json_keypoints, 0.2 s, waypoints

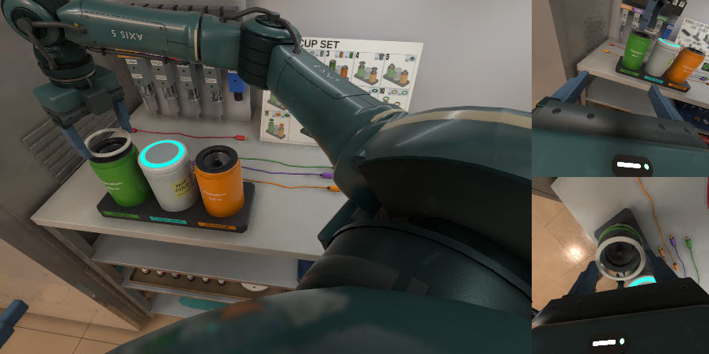R 575 -135 191, 9 3 -100, 25 -97 0, 83. L 433 129 128, 66 -73 -18, -74 -67 0, 105. Base. Head -48 46. Camera 84 -59 479, 47 -52 -72, -74 -67 0
{"right": {"points": [563.5, -138.6, 310.1, 562.2, -85.7, 190.8, 587.4, -185.2, 190.6]}, "left": {"points": [354.3, 216.7, 149.0, 387.1, 87.1, 128.1, 479.9, 171.1, 127.7]}, "base": [0.0, 0.0, 0.000], "head": [-0.832, 0.798]}

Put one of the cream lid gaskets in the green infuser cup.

{"right": {"points": [565.7, -138.2, 308.1, 566.1, -89.9, 188.8, 589.0, -180.1, 188.7]}, "left": {"points": [354.3, 216.4, 149.0, 387.1, 86.7, 128.1, 479.9, 170.6, 127.7]}, "base": [0.0, -0.1, 0.000], "head": [-0.831, 0.798]}
